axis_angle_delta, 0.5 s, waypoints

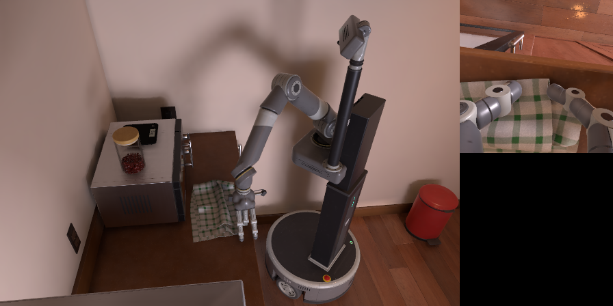R 147 559 938, 1 -1 -100, -76 65 -1, 31, tips 0 -31 174, 30 118 162, 0 23 176, -30 119 162. Camera -479 1373 2166, 50 -58 -64, -77 -64 -1

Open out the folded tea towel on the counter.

position: 0.3 -0.3 -0.1; rotation: 0.51 0.86 0.09 0.2; gripper: 2.3; thumb: 0.0 0.6 0.1; index: 0.0 0.6 -0.6; middle: 0.0 -0.2 0.2; ring: 0.0 0.6 -0.5
